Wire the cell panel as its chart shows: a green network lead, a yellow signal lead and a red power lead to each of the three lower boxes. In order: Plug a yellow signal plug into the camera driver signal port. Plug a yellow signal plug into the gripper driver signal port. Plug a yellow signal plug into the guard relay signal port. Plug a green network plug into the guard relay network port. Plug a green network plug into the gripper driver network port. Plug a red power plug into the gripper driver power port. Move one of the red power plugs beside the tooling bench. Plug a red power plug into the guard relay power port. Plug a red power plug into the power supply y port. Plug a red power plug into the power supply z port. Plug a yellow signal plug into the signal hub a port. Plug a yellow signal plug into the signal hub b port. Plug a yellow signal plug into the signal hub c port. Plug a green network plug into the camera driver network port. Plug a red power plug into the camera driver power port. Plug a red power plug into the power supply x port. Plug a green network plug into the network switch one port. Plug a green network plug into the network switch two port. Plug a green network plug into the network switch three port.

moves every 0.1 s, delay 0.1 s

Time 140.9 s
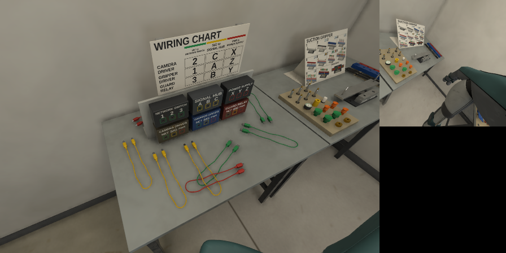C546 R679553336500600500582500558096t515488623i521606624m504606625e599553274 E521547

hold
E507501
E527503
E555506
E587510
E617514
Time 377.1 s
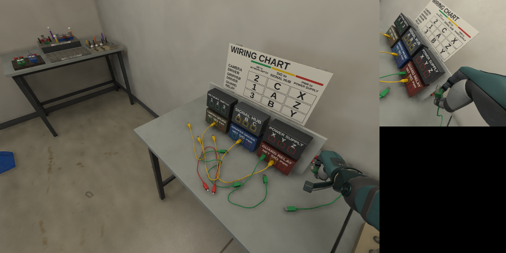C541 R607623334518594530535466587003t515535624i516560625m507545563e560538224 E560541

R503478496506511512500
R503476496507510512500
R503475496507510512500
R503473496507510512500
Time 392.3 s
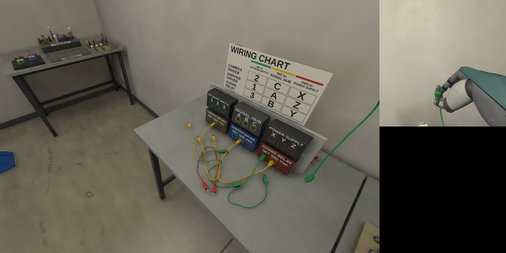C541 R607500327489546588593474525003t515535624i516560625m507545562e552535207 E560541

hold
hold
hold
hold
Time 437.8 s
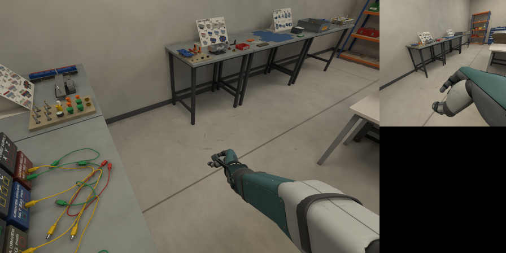C541 R527644360443571542562504578016t515525624i515568625m507544574e550548252 E560541

B426500500
B428500500
B431500500
B434500500
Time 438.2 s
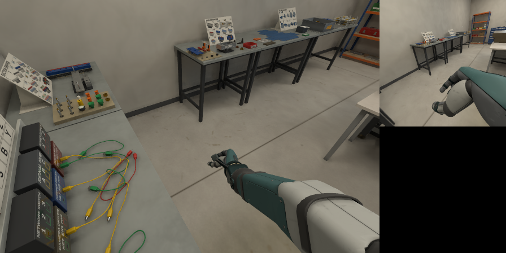C540 R527644360443571542562504578016t515525624i515568625m507544574e550548252 E560541

B439500500
B445500500
B451500500
B458500500
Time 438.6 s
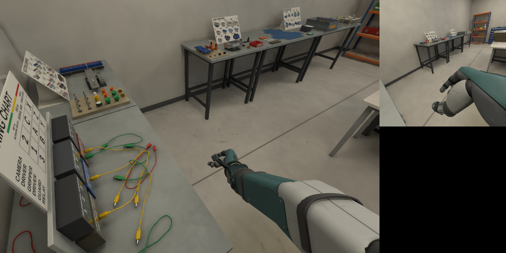C541 R527644360443571542562504578016t515525624i515568625m507544574e549548251 E560541

B465500500
B473500500
B482500500
B491500500
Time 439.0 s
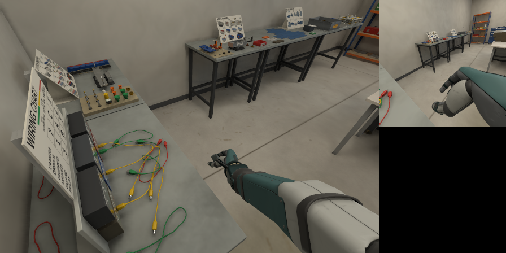C540 R527644360443571542563504578016t515525624i515568625m507544574e548548251 E560541

hold
hold
hold
hold
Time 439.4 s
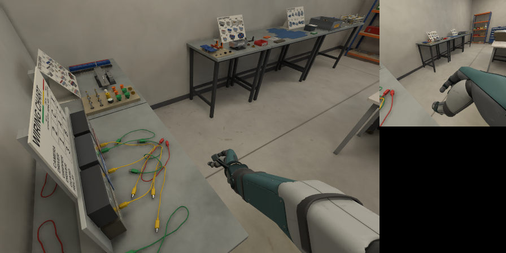C541 R527644360443571542562504578016t515525624i515568625m507544574e547548250 E560541

B500500500 E503500
E521503
E551507
E583512
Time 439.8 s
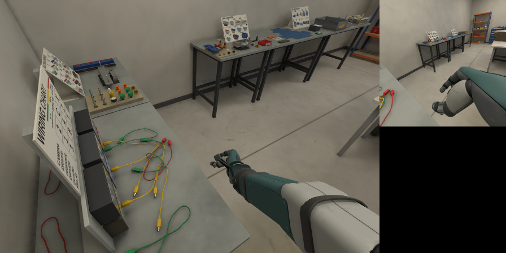C541 R532644359445571544565504575016t515525624i515568625m507544574e548548248 E562542

E602514
E601514
E579511
hold
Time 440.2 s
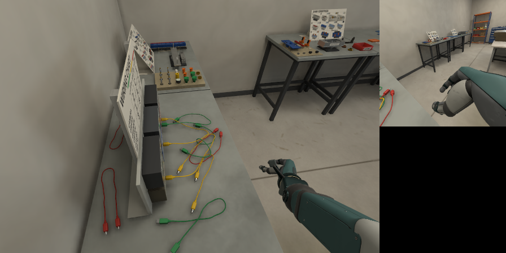C544 R580642339466571562590504544016t515525624i515568625m507544574e552546230 E585545

hold
hold
hold
hold
hold
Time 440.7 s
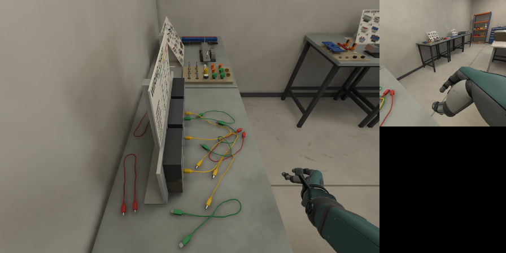C545 R592642329474571566594504534016t515525624i515568625m507544574e552546225 E592546

hold
R496500503500499500500
R490501507500498500500
R483501512500496499500
R478502517500495499500
R473502521500494499500
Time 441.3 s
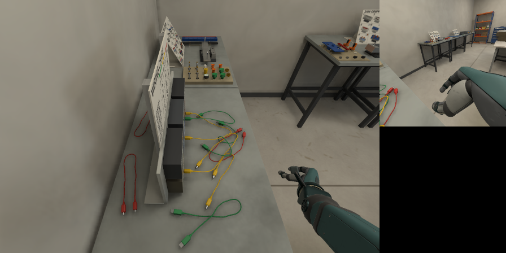C545 R589642332472571565593503537016t515525624i515568625m507544574e551547226 E592546

R470502524500493499500
R467501526500492499500
R466501527500492499500
R466501526501493499500
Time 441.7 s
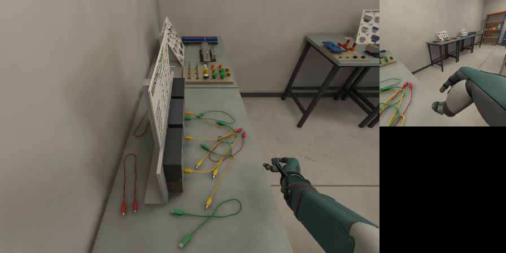C545 R577643341466571561589502546016t515525624i515568625m507544574e548549231 E592546

R466502525501493500500
R466503524501493500500
R466504524501493499500
R467505525501493499500
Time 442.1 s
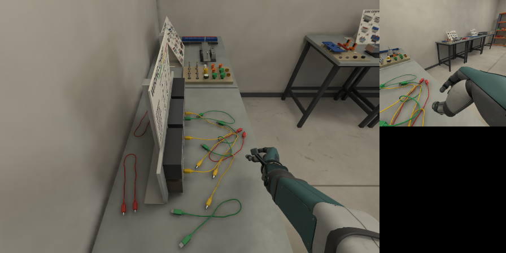C545 R563644352461571558584501555016t515525624i515568625m507544574e545553237 E592546

R467508526501493499500
R468509526500494499500
R469508524500494500500
R469509523501494500500
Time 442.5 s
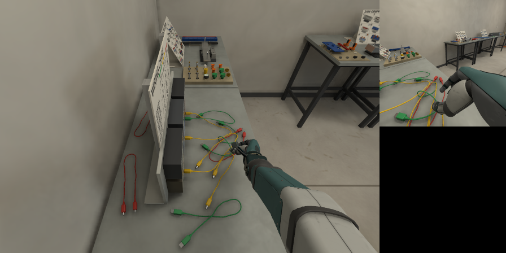C545 R549647362456572554578500563016t515525624i515568625m507544574e541558244 E592546

R469511522501494499500
R469514522500495499500
R470517522500495500500
R473521522499496500500
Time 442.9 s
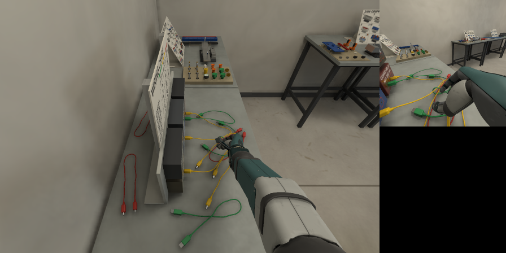C545 R536652372453572550572499569016t515525624i515568625m507544574e537566252 E592546

R476525521499496500500
R483527515500498501500
R489527509502500502500
R494522504
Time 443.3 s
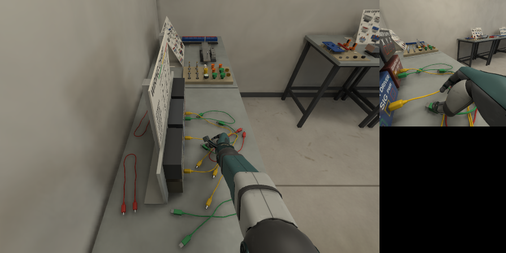C545 R526662380450573547568500573016t515525624i515568625m507544574e534577259 E592546

R496516501502500501500
R498508500
hold
hold
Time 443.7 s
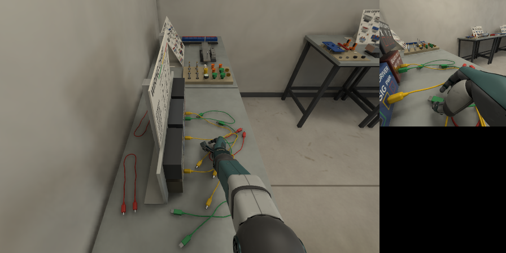C545 R524669381449571549569500573016t515525624i515568625m507544574e533582262 E592546

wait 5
R499501500500500501500
R498503500501501502500
R498505499502502503500
R499506498503502503500
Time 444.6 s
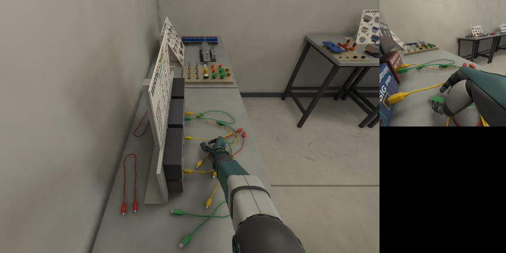C545 R524670381448569550569500572016t515525624i515568625m507544574e533583262 E592546

R500505499
R500504499502501501500
R500502500
R500501500
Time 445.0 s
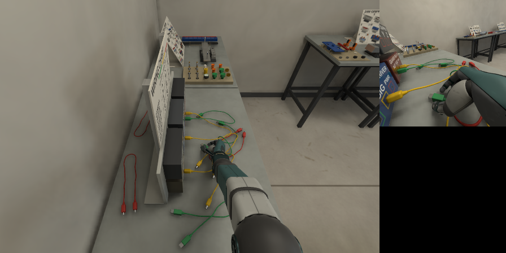C545 R524672381447566553571500571016t515525624i515568625m507544574e533584263 E592546

R501501501
hold
R500501500
R500501499
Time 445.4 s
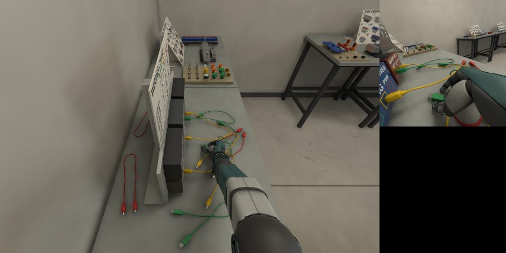C545 R524672381447566553571500571016t515525624i515568625m507544574e533585263 E592546

R500501499
R500501499
R500502499
hold
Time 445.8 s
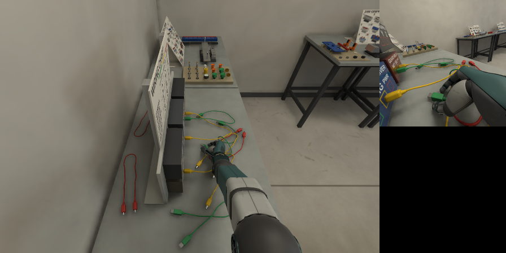C545 R524673381447566553571500571016t515525624i515568625m507544574e533585263 E592546

R500502500
R500503500
R500500500
Rt500503500i501497500
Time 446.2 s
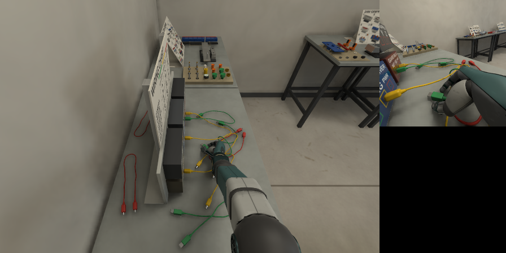C545 R524673381447566553571500571016t516525624i515568625m507544574e533585263 E592546

Rt500509498i501491498m500500497
Rt501515496i502486496
Rt501514496i502487496m500500497
Rm500500497
